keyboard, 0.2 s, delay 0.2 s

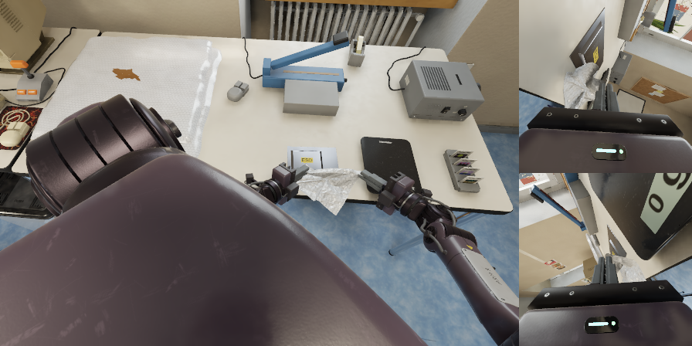R 314 651 361, -58 27 77, -4 93 -36, 2. L 134 650 378, 73 27 63, 4 -93 36, 2. Camera 1456, 0 87 49, 100 0 0

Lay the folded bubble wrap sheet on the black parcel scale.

R> x2 L> z18
